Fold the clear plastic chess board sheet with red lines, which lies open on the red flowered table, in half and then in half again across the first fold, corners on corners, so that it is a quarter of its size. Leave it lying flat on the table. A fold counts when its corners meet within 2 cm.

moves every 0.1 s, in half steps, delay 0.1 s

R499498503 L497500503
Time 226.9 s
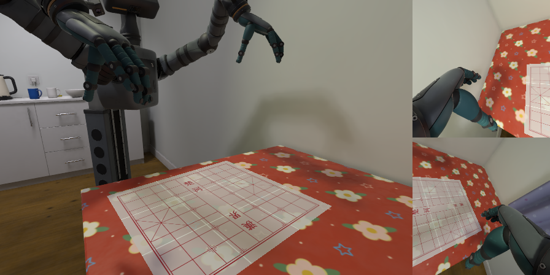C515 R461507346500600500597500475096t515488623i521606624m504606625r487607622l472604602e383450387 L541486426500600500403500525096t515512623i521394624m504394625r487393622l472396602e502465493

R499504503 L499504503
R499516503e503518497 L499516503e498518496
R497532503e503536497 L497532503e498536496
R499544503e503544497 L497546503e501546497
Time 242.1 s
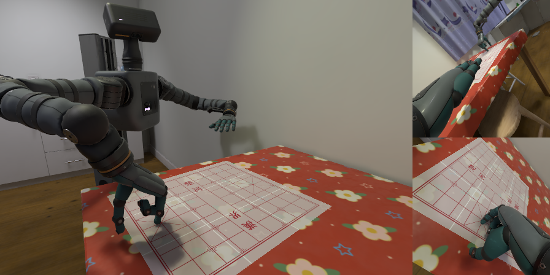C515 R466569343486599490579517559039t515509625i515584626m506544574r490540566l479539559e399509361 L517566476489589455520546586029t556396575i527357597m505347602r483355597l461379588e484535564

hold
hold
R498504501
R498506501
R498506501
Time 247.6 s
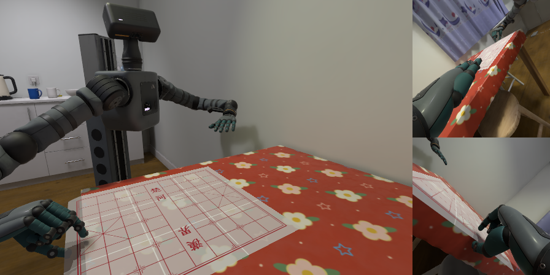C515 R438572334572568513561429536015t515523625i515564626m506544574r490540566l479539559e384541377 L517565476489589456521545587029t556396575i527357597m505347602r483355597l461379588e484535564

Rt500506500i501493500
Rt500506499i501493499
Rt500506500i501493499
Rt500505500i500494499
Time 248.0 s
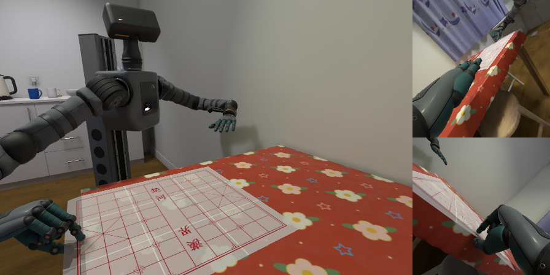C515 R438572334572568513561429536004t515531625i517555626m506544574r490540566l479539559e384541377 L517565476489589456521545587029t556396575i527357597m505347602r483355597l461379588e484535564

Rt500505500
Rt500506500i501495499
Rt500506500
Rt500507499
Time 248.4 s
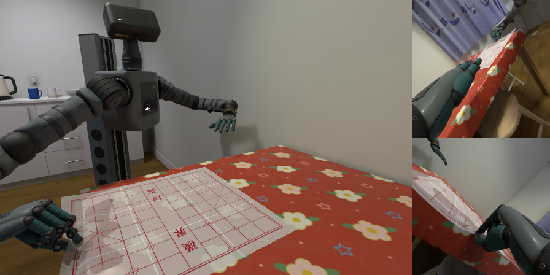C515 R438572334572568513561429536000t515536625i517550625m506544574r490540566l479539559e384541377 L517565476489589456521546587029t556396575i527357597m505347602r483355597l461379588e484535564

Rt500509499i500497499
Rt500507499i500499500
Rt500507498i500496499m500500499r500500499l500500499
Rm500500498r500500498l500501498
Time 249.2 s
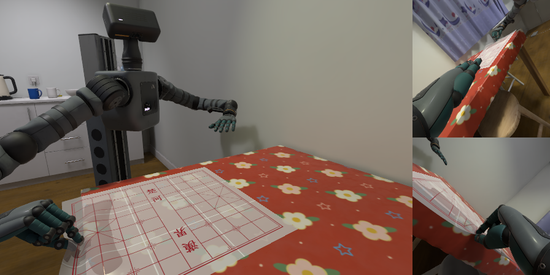C515 R438572334572568513561429536000t515539625i516552626m506544571r490541563l478540557e384541377 L517565476489589456521545587029t556396575i527357597m505347602r483355597l461379588e484535564

R503488503496500506500
R510468508489500518500r500500499e472490515
R515458513484500527500m500500499e465482516
R517460514482500528500
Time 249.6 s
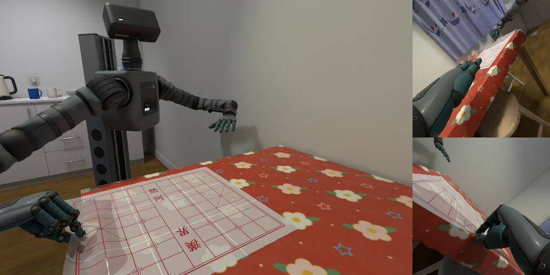C515 R439568335565576510567437539000t514539625i516552626m506544571r490541563l479540557e381539379 L517565476489589456521545587029t556396575i527357597m505347602r483355597l461379588e484535564

R519466513482500528500
R519470513482500528500
R520474515482500528500
R523476516482500528500
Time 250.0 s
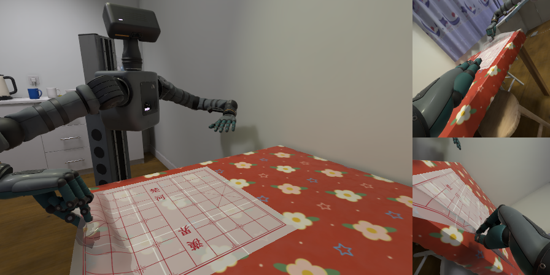C515 R443562337546589498579460546000t514539625i516552626m506544570r490541562l479540557e374533380 L517566476489589456521545587029t556396575i527357597m505347602r483355597l461379588e484535564

R525480517484500527500e493454490
R527486521484500527500
R532488523483500530500
R535488524482500528500
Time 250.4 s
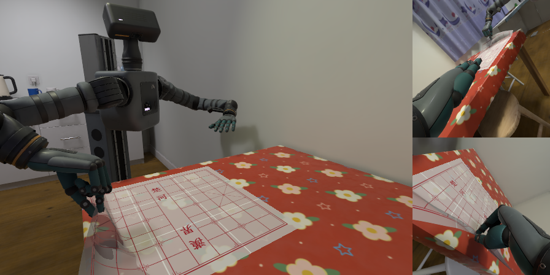C515 R448559340524596486585485550000t514539625i516552626m506544570r490541562l479540557e373523379 L517566476489589456521545587029t556396575i527357597m505347602r483355597l461379588e484535563

R538492526482500528500
R542494529482500528500
R548496533483500525500
R556498536486500522500i501494498
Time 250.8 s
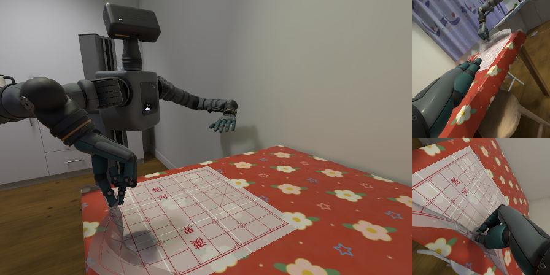C515 R457557346502596473586512550000t514539625i516553626m506544570r490541562l479540557e378516373 L517565476489589456521545587029t556396575i527357597m505347602r483355597l461379588e484535564

R562502540488500521500
R566506543489500518500
R567508544491500515500
R567512544491500515500
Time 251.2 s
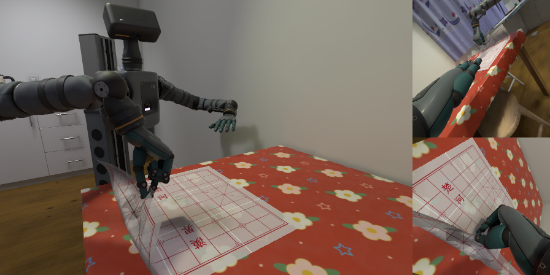C515 R471558354487593464582530549000t514540625i516553626m506544570r490541562l479540557e392511364 L517566476489589456521545587029t556396575i527357597m505347602r483355597l461379588e484535564

R550510532492500510500
R521504517
hold
hold
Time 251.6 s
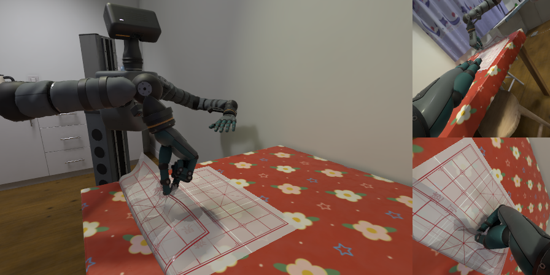C515 R479560359481590460580537547000t514540625i516553626m506544570r490541562l479540557e406510359 L517566476489589456521546587029t556396575i527357597m505347602r483355597l461379588e484535564

hold
hold
hold
R499498498
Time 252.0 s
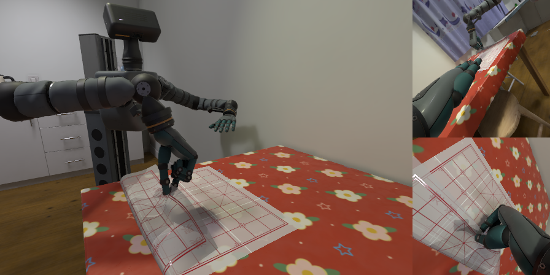C515 R479560359482590461580537547000t514540625i516553626m506544570r490541562l479540557e405511360 L517566476489589456521546587029t556396575i527357597m505347602r483355597l461379588e484535564

hold
hold
hold
hold
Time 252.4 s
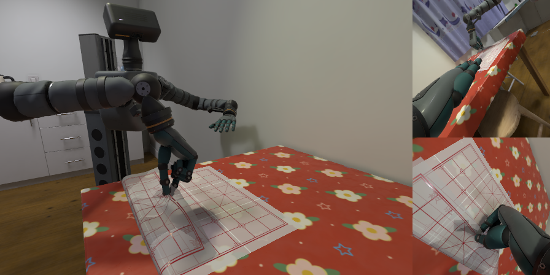C515 R479560358482590461580537547000t514540625i516553626m506544570r490541562l479540557e405510360 L517566476489589456521546587029t556396575i527357597m505347602r483355597l461379588e484535564

hold
hold
hold
hold
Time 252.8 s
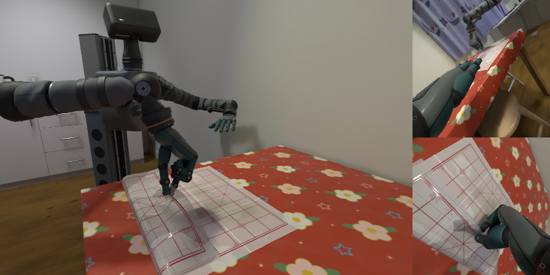C515 R479560358482590461580537547000t514540625i516553626m506544570r490541562l479540557e405510360 L517565476489589456521546587029t556396575i527357597m505347602r483355597l461379588e484535564

hold
R498500501
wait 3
R527502521499502503500
R555504539498502505500
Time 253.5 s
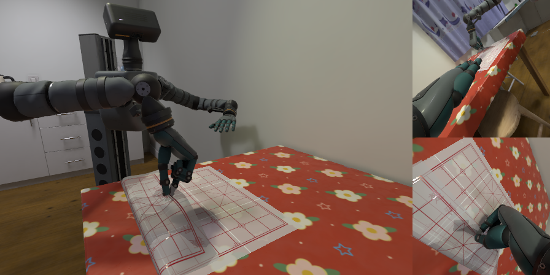C515 R479560358482590461580537547000t514540625i516553626m506544570r490541562l479540557e405511360 L517566476489589456521546587029t556396575i527357597m505347602r483355597l461379588e484535564

R567506544498500505500
R564506543497500503500
R564508543497500503500e584494506 Le501502497
R563508542497500503500
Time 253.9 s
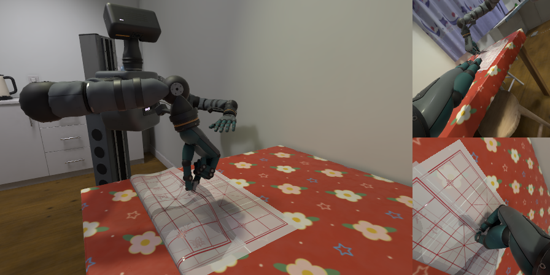C515 R493561367478589459579541546000t514540625i516553626m506544570r490541562l479540557e422511358 L517566476489589456521546587029t556396575i527357597m505347602r483355597l461379588e484535564

R562508540497500503500
R560512539495500504500
R553512535495500504500
R547510531497500503500
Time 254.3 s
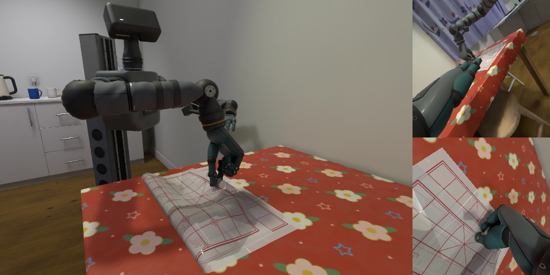C515 R507564375474587457577545545000t514540625i516553626m506544570r490541562l479540557e441510361 L517566476489589456521546586029t556396575i527357597m505347602r483355597l461379588e484535564

R541508527497500503500
R537510523
R531510519498500501500
R525506515498500501500
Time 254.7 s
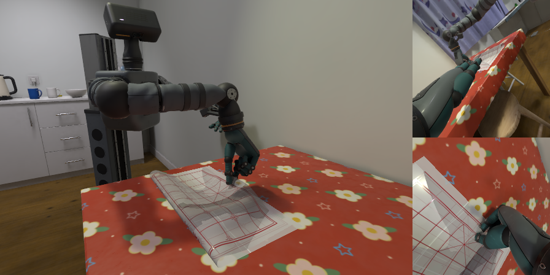C515 R517566381471585456576549544000t514540625i516553626m506544570r490541562l479540557e453511367 L517566476489589456521546586029t556396575i527357597m505347602r483355597l461379588e484535564

R513502509
hold
hold
R497500499500500500500
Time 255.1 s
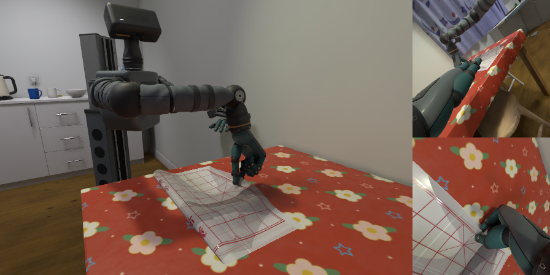C515 R521567384470584455575550543000t514540625i516553626m506544570r490541562l479540557e457511369 L517566476489589456521546586029t556396575i527357597m505347602r483355597l461379588e484535564

R498500501
hold
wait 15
Rt501503499i500497499m500500501
Rt501496499i499504500m500500502r500500502l500500501
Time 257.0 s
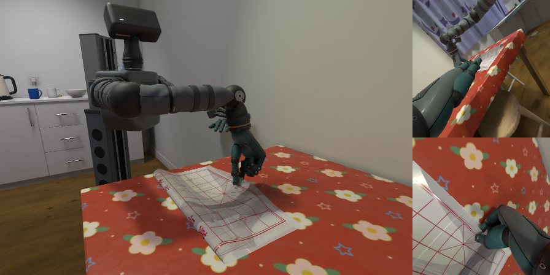C515 R521567384470584455575550543000t514540625i516553626m506544570r490541562l479540557e457511369 L517566476489589456521546586029t556396575i527357597m505347602r483355597l461379588e484535564

Rt501490500i499511500m500500504l500500502
Rt501489500i499513500
Rr500500502l500500502
hold
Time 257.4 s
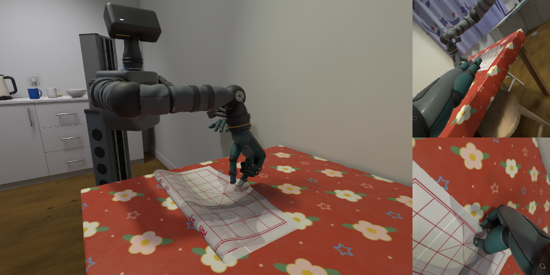C515 R521567384470584455575550543008t515530625i516563626m507544574r490541564l479540559e457511369 L517566476489589456521546586029t556396575i527357597m505347602r483355597l461379588e484535564

Rl500499501
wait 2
R498498501
R503480503504500494500t500495500i500505500
R510454507509500485500t500489500i500511500
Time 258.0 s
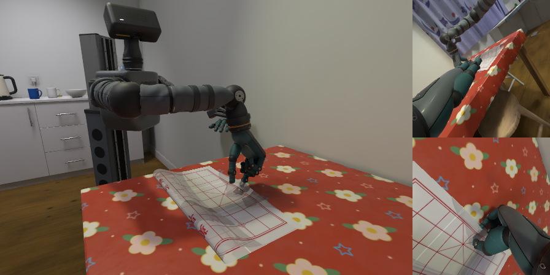C515 R521567384471585455575549543012t515528625i515566626m507544574r490541566l479539560e457511369 L517566476489589456521546586029t556396575i527357597m505347602r483355597l461379588e484535564

R506452499513504481500t500484500i500515500e476484487 Le505502496
R498468486518510481500t500486500i500514500
R491484467518514485500
R487494447515514493500
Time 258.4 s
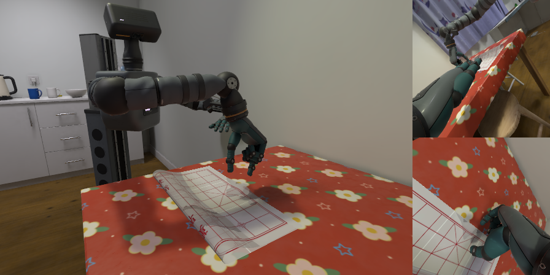C515 R522559382481592466584533544037t515511625i515583626m507544574r490541566l479539560e451509366 L517566476489589456521546586029t556396575i527357597m505347602r483355597l461379588e484535564

R482500438512512497500
R482500436509512496500
R481500434507512497500
R481500434508510498500
